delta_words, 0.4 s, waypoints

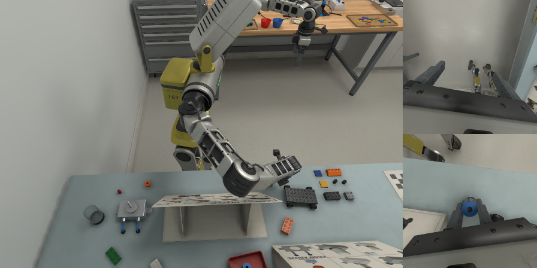R 308 921 477, -9 97 21, 93 0 38, 30. L 462 614 988, 0 100 0, -22 0 -98, 110. Base. Camera 958, -1 77 63, 100 1 0

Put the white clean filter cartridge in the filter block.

R right 1 up 16 away 1 ccw 1 close 12 L left 1 down 1 away 1
